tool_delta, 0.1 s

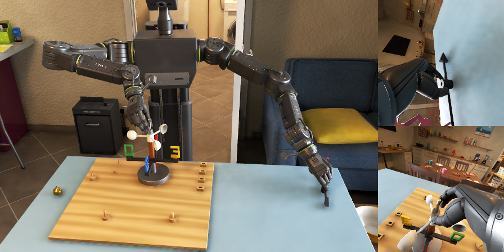R -153 572 1089, 45 87 -22, -22 -13 -97, 28, tips 13 19 104, 19 60 105, 5 59 105, -9 34 56, -18 33 50. L 458 772 1000, 47 88 -2, -16 11 98, 10, tips 11 -25 104, 12 -57 105, 5 -37 53, -8 -36 47, -18 -35 43. Base. Camera 797, -1 47 88, 100 2 0

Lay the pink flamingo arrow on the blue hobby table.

R496498512500500500488t500504500i500496500m500497500r500500500l500500500 L497498487500500500508t501509500i500494500m500501502r500500500l500500501 B500500500
